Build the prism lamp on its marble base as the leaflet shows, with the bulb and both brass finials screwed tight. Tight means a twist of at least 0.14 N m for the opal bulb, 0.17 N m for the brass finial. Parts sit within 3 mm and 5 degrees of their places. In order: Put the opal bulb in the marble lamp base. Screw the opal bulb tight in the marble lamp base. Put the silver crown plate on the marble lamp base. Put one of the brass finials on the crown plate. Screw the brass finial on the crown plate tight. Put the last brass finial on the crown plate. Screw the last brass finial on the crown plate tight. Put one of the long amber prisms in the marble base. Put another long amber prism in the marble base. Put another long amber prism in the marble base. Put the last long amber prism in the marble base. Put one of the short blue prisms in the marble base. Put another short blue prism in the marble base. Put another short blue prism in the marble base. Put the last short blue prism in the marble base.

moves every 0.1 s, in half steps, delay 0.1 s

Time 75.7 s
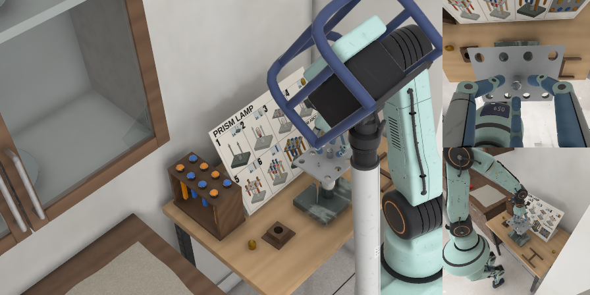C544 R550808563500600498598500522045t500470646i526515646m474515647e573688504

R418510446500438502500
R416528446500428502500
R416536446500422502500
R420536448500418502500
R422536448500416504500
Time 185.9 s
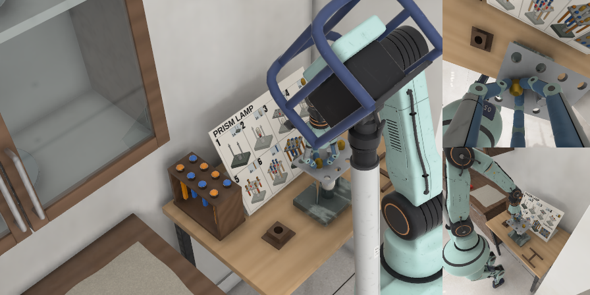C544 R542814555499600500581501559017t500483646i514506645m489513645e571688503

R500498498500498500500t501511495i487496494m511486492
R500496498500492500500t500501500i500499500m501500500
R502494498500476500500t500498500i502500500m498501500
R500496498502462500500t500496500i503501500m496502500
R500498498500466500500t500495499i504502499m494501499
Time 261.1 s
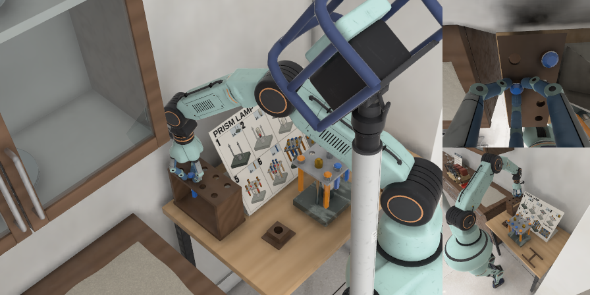C544 R449824560500600500598500519022t500482647i516509647m483511647e515719523

R500490500t500513494i486492492m516491492
R500474500
R500450500t500511495
R498426502m514491493
R498410502
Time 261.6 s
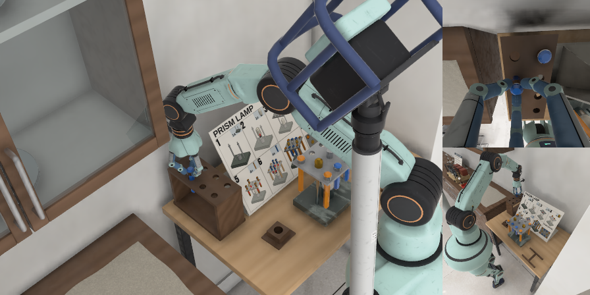C544 R448816560500600500598500519019t500484646i515509646m484510646e516717522

R502410502
R502424502t500512494i485491491m515490491
R502450500t500514493i483490490m517489490
R500474498t500512494i485492491m515490491
Rt500511495i487493493m513491493
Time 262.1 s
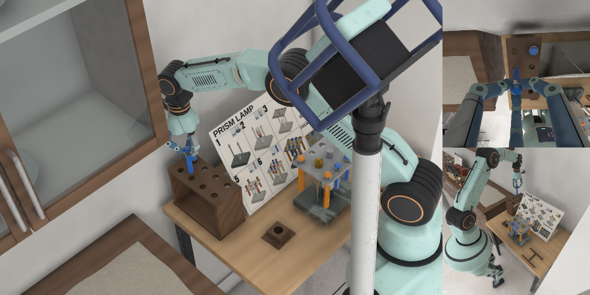C544 R449797560500600500598500519019t500484646i515508646m484510646e521709519

R500498500
hold
hold
R522498502
R548496506
R576490512500498500500
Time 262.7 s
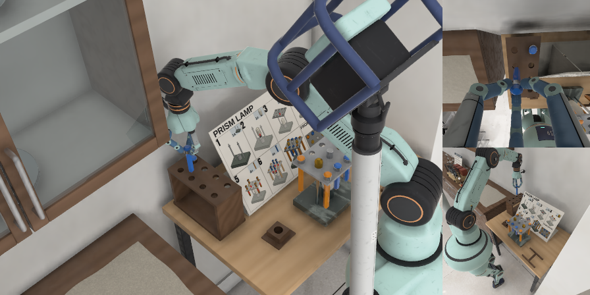C544 R450797560500600500598500519019t500484646i515508646m484510646e522707519

R596488516500496500500i486493492m515491492
R606486518
R606486516500498500500t500513494i484492491m517490491
R606486516500496498500t500515492i482490489m518488489
R606486516500496498500i481490489m519488488
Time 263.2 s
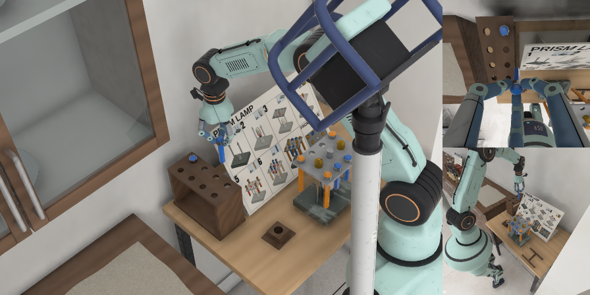C544 R475794564499600500598501521019t500484646i515509646m484510646e539693518

R608486516500496498500
R608484516500496498500
R606484516500494498500
R606486516
R604488516498496498500
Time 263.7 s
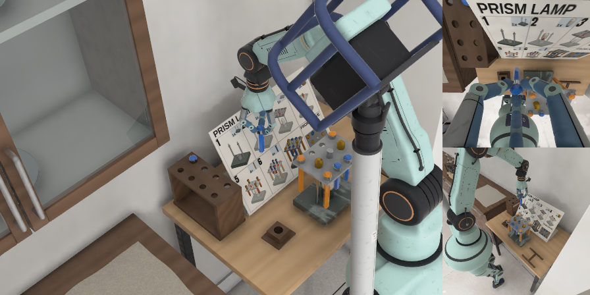C544 R504790569499600501597500525018t500484646i515509646m484510646e556683514

R606490516498496498500
R606488516500496498500
R604486516
R604492516500498498500
R596504514500498498500
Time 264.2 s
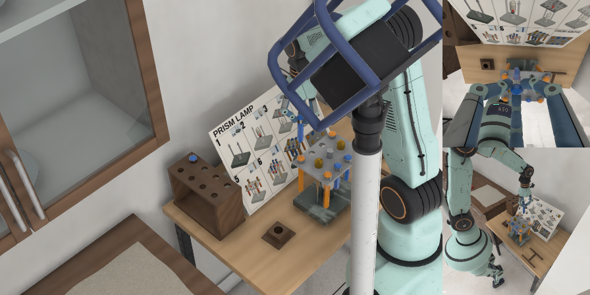C544 R533786574499600500596501528018t500484646i515509646m484510646e569678509

R560524510
R524542506
R504546504t500512494i484491491m516490491
R498542502t500510495i487493493m513491492
R498554502
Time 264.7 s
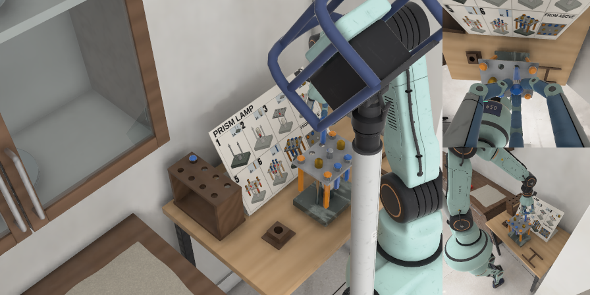C544 R547793576500600500596500529018t500484646i515509646m484510646e571678511

R500570502m514492493
R500572502t500511494i486493492m515491492
R498564500t500513494i484492491m517490491
R498548498t500514493i482490490m519489489
R498530498t500515493i481490489
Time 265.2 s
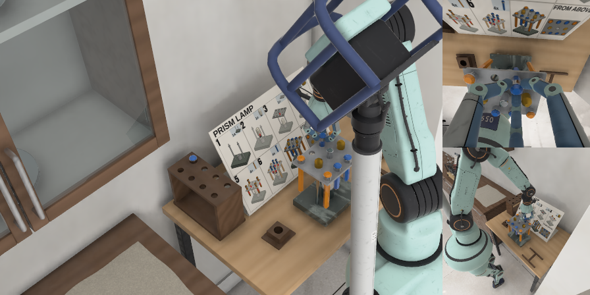C544 R547811577500600500596500529019t500484646i514509646m484509646e567684522

R498516498t500513494i484491491m517490491
R500508500t500510495i487493493m514492492
R500504500
R500502500t500511495i486493492m515491492
Rt500513494i484491491m517490491
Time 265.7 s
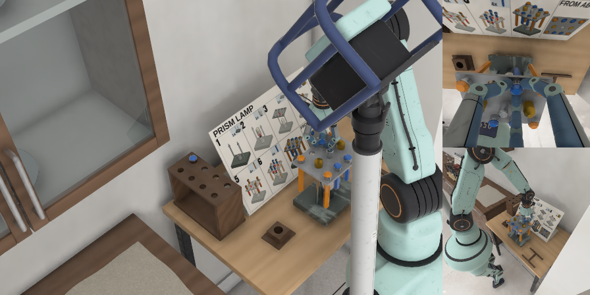C544 R546815576500600500596500529018t500484646i515509646m484509646e566685525

Rt500514493i482490489m518489489
Rt500511495i486492492m515491492
Rt500504499i495497498m505497498
Rt500499500i501501500m499501500
Rt500497500i503502500m497502500
Rt500495500i504502500m496502500
Rt500489500i508504500m492504500
Rt500488501m491505501
Rt500489501i507504501m492505501
R500498500t500493501m494503501
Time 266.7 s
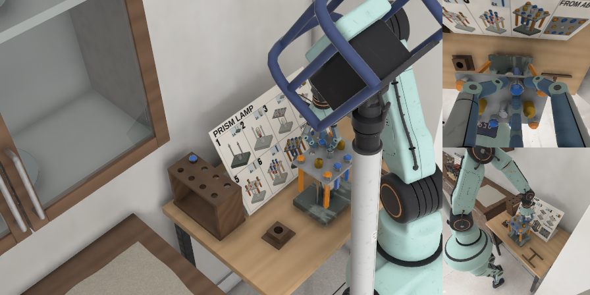C544 R546815576500600500596500529033t500476646i521512646m478513646e566685524

R500480500t500496500i501501500m497502500
R494462500500498500500t500505499i495497499m505497499
R458458500500490500500t500513496i487493495m514492495
R420462502500480500500t500503500i499500500m503498500
R400472504500472500500t500502500i497499500m503498500
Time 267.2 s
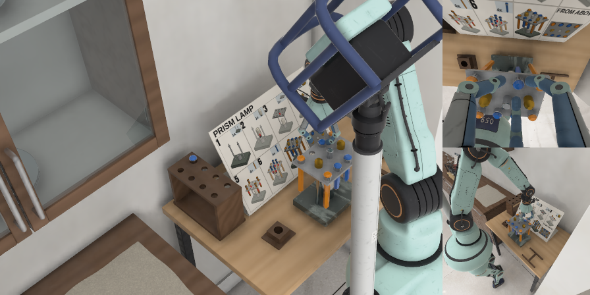C544 R543809576500600500595500532034t500474645i520512645m477513645e566683521

R394478506500466500500t500496502i506503502m495503502
R396482504498462500500i504502501
R398484502498458502500i504502501
R398484502500456502500m499501501
R394480502500452502500
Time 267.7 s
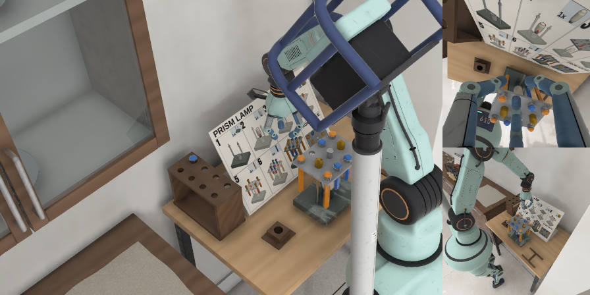C544 R515802577501600500579500561038t500473646i523513646m476514646e555687521

R396480504500450502500
R400482504500452502500
R400482504500452502500
R396482502500452500500
R396484502500454500500
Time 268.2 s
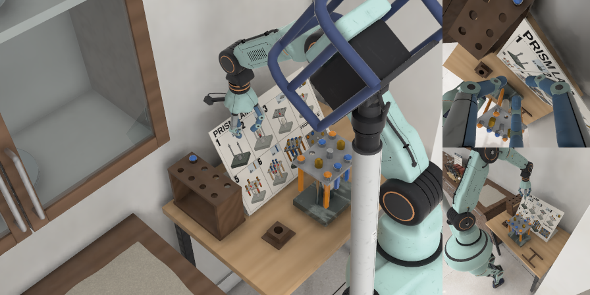C544 R487797577500600500544500590038t500473646i523514646m476514647e542694524

R398488504500456502500
R396498504500458502500
R400514502500462502500
R414542502500468502500
R432564502500474502500
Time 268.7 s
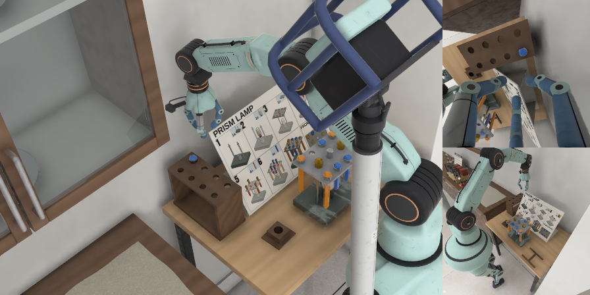C544 R459796578500600500505500600038t500473646i523514646m476514647e526710527

R462576502500484500500
R486574500
R498550498500498502500
R502528498
R502514500
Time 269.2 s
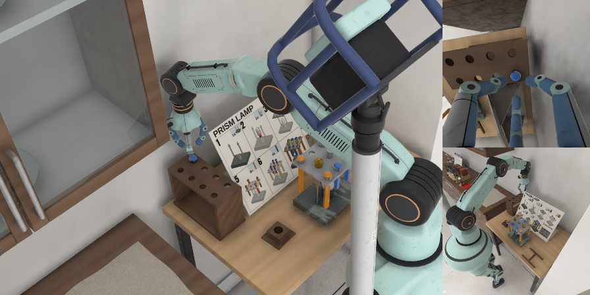C544 R449812577501600499492501600039t500473646i523514646m476514647e517724530

R500508500
hold
R500502500
hold
hold
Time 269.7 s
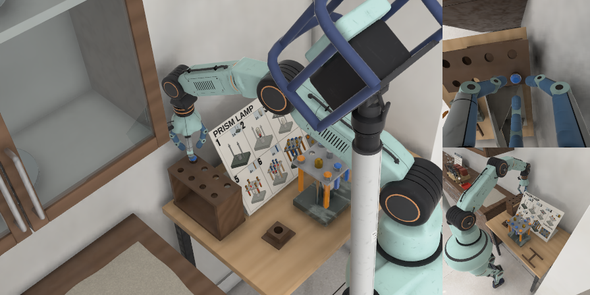C544 R449815577500600499491501600039t500473646i523514646m476514647e517725530

hold
R502518500502500500500
R504534498
R502538498
R500532500
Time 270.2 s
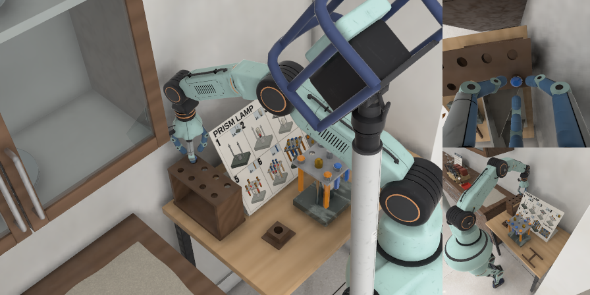C544 R450820577500600500491500600039t500473646i523514646m476514647e516725530

R500524502
R502512502
hold
hold
hold
Rt500504500i496498500m504497500
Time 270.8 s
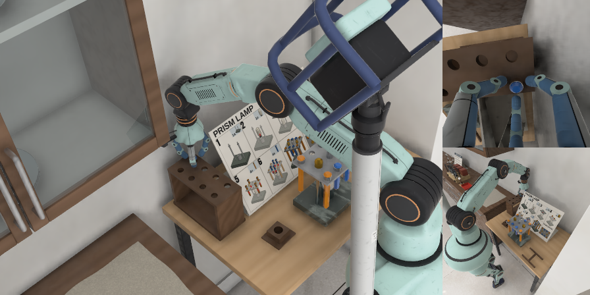C544 R450824577500600500491500600039t500473646i523514646m476514647e516728531

hold
Rt500505500i496498500m504497500
Rt500504500i496498500m505497500
Rt500504500i496498500m505498500
Rt500504500i496498500m505497500
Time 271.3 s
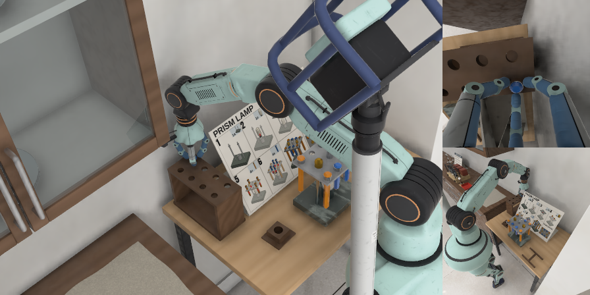C544 R450824577500600500491500600026t500479646i518511646m482510647e516728531

Rt500504500i496497500m505497500
Rt500499500i500499500m505497500
Rt500504498i495497497m505497497
Rt500510495i487493493m512493492
Rt500515493i482490490m516491489
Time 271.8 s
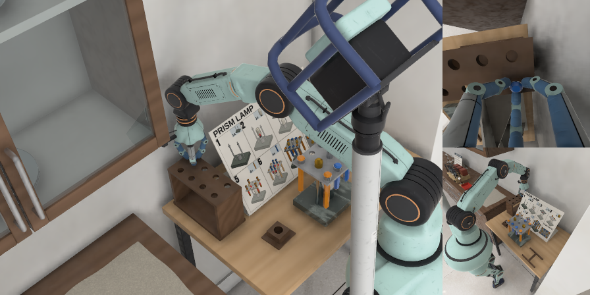C544 R450824577500600500491500600021t500480647i517509647m486508647e516728531

Rt500512495i486492493m513493493
Rt500511495
hold
R500496500
R500482500
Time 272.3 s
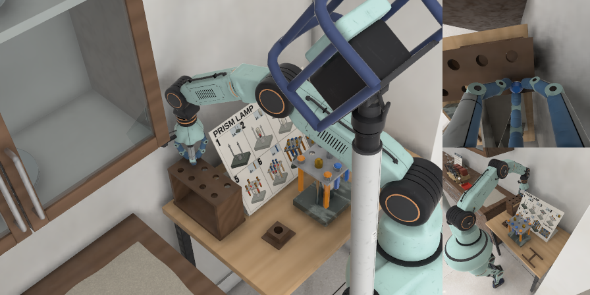C544 R450824577500600500491500600019t500482646i516509646m486508646e516728531

R500464500
R500438500
R500416498
R500408500
R500414500
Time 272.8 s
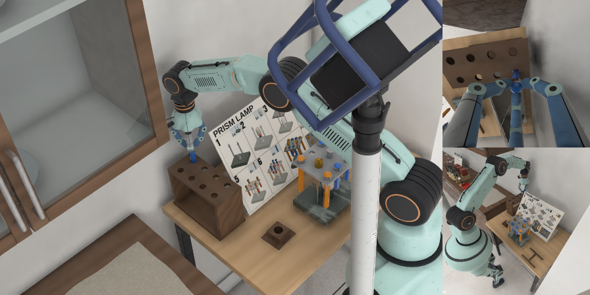C544 R450808577500600501491499600019t500482646i516510646m486508646e518722529

R500438500t500512494i485490491m514492491
R500462500
R500484500m514492492
hold
R500500500
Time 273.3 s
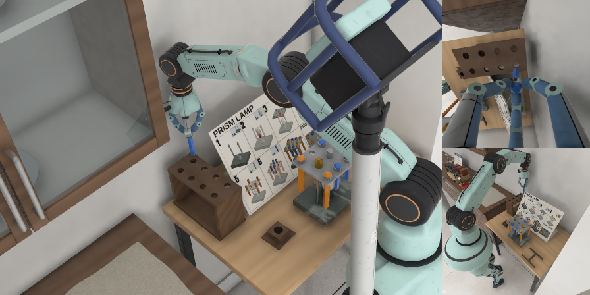C544 R450796577500600500491500600019t500482646i516509646m486508646e520717528

hold
R500496500
R500476500
R504452498500502500500
R520426498500504500500
R540414496500506500500
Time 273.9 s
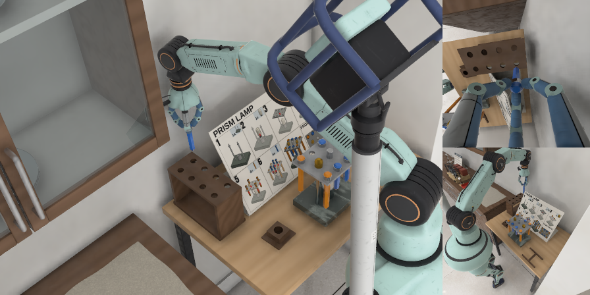C544 R451789577500600500492500600019t500482646i516509646m486508646e521716527

R568430492500508500500
R594458488500512500500t500513494i484489491m515491492
R606482488500514500500t500514494i483488490
R608496488498514498500t500515493i481487489m517490490
R610502488498516498500i481487488
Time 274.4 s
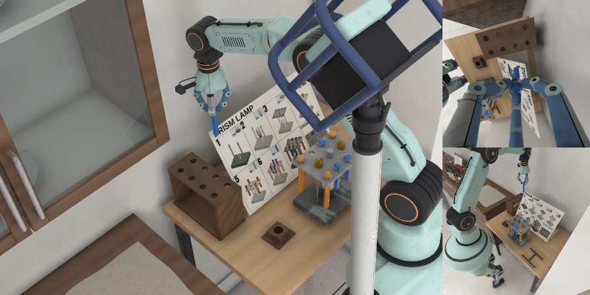C544 R473776575499600501502499600018t500482646i516509646m486508646e537696521

R610504490500516498500
R610504490500516498500
R612504488500516498500
R612506488500516500500
R610508490498516500500
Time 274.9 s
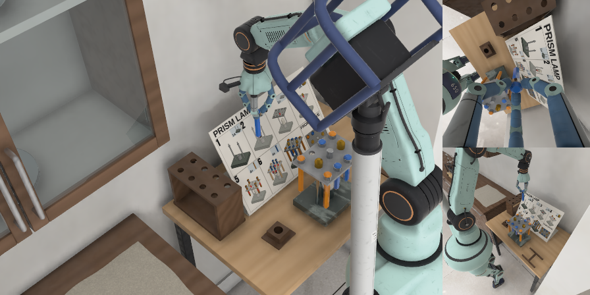C544 R500778573500600501516499599018t500482646i515509646m486507646e556683513

R608510490498514498500
R606514490500512498500
R606522490500512498500
R598532490500510498500
R566546494500506498500
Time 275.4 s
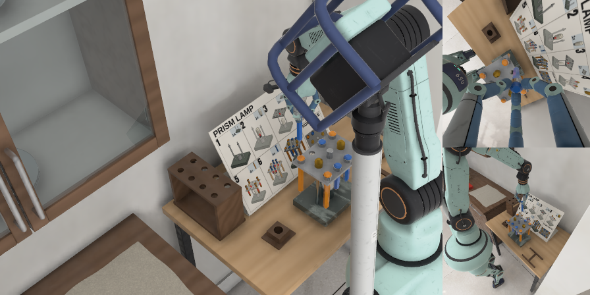C544 R533782570499600500529500596018t500482646i515509646m486507646e570677505

R528554498
R508552500
R502544498
R500552498
R500566498
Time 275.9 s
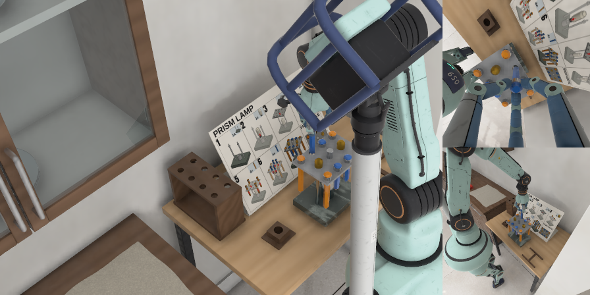C544 R539796569500600500531500595018t500482646i515509646m486507646e570678508

R500572498
R500570498
R500556498
R500536498
R500520498
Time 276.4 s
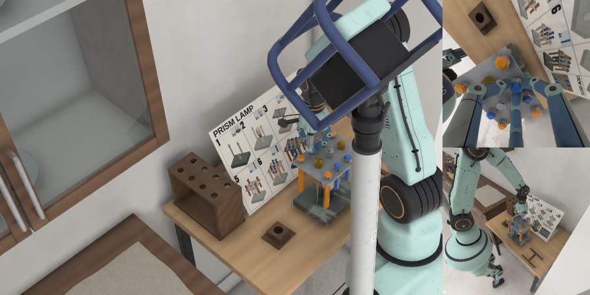C544 R539813568500600500531500595018t500482646i515509646m486507646e564683518

R500510500
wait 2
Rt500508497i491493495m509496496
Rt500499500i499500500m501500500
Rt500498500i502501500m498501500
Rt500496500i503502500m496502500
Rt500492500i507504500m491505500
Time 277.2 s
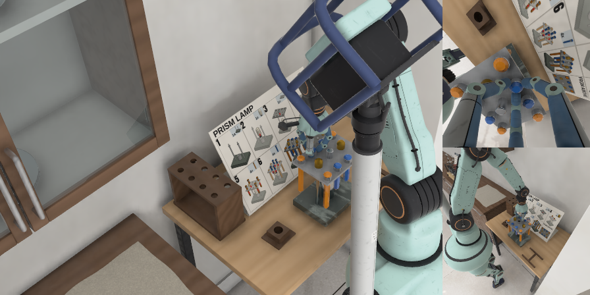C544 R539815568500600500531500595021t500480646i517510646m485508646e563684520

Rt500492500i508504500m491505500
Rt500495500i505503500m494504500
Rt500499500i502501500
R500490500
R500472500
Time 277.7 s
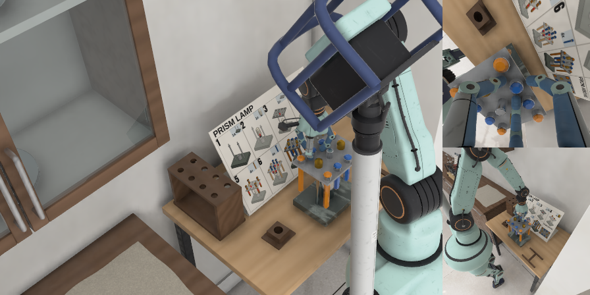C544 R539815568500600500531500595039t500472646i524514646m476513646e563684520

R504448498
R512426494
R524414486
R536414478
R540422476
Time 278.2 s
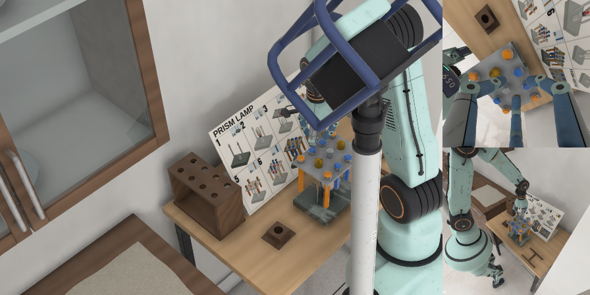C544 R542800567500600501531499595039t500473646i524514646m476514646e570678509

R538434478
R532448482
R522464488
R514478492
R508488496
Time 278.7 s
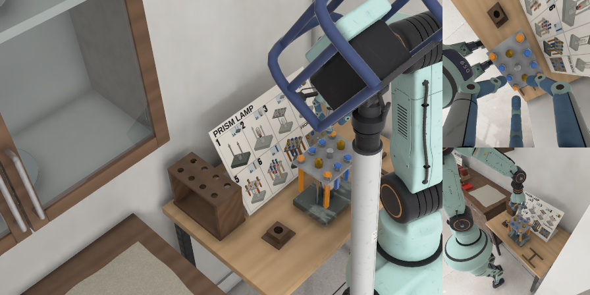C544 R551783562499600501531499595039t500473646i524514646m476514646e578673493

hold
hold
R500500500
hold
hold
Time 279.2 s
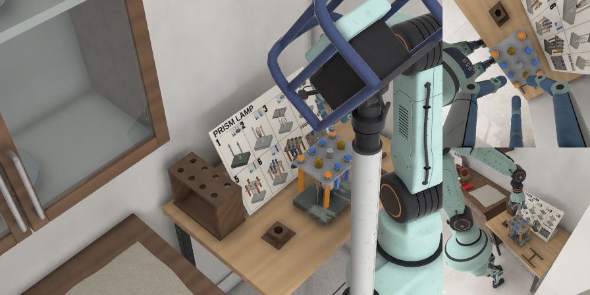C544 R552782561500600500531500595039t500473646i524514646m476514646e579673492

hold
hold
hold
hold
